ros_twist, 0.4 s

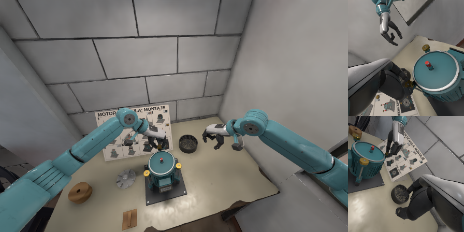R 469 -189 987, 0 1 -100, 75 66 0, 23, tips 15 20 124, 15 73 126, 6 43 74. L 486 57 955, 0 0 -100, -19 98 0, 5, tips 13 -34 123, 17 -63 126, 6 -45 70. Base. Camera 135 -3 1432, 77 -3 -63, -4 -100 0

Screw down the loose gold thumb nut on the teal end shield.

right_twist: {linear: {x: 0.000, y: 0.000, z: 0.000}, angular: {x: 0.00, y: 0.00, z: 0.00}}
right_gripper: {position: 0.023}
right_thumb: {thumb_x: 0.000, thumb_y: 0.000, thumb_z: 0.000}
right_index: {index_x: 0.000, index_y: 0.000, index_z: 0.000}
right_middle: {middle_x: 0.000, middle_y: 0.000, middle_z: 0.000}
left_twist: {linear: {x: 0.000, y: 0.000, z: 0.000}, angular: {x: 0.00, y: 0.00, z: 0.00}}
left_gripper: {position: 0.008}
left_thumb: {thumb_x: -0.005, thumb_y: 0.028, thumb_z: 0.007}
left_index: {index_x: 0.004, index_y: -0.029, index_z: 0.008}
left_middle: {middle_x: 0.000, middle_y: 0.000, middle_z: 0.000}
cmd_vel: {linear: {x: 0.000, y: 0.000}, angular: {z: 0.000}}
